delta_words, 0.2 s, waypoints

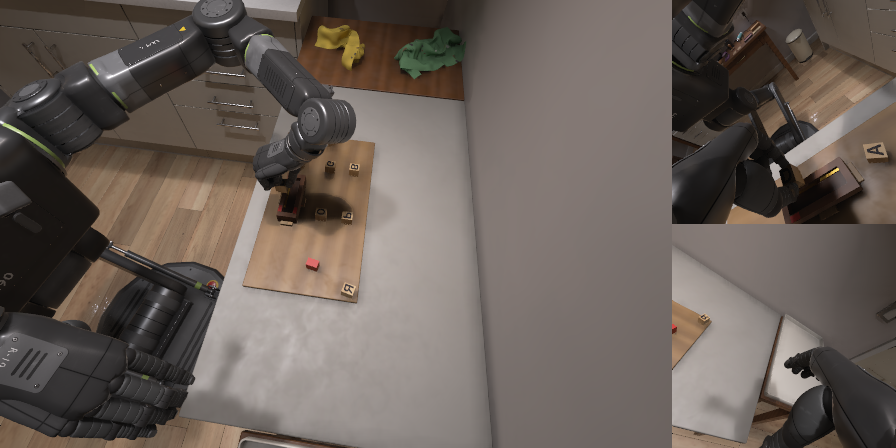R -216 387 31, 0 100 0, 95 0 -32, 96, tips 15 -12 123, 21 106 124, 4 106 125, -13 107 122, -28 104 102. L -109 547 406, 0 100 -1, 99 0 -14, 8, tips 15 -31 124, 16 -64 125, 6 -44 67, -10 -40 59, -21 -39 54. Camera 638, 2 87 49, 100 -2 0

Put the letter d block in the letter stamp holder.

R right 0 tipaway 0 L right 18 down 8 away 38 ccw 1 close 8t502480494i503519494m500500498r500499498l500499498
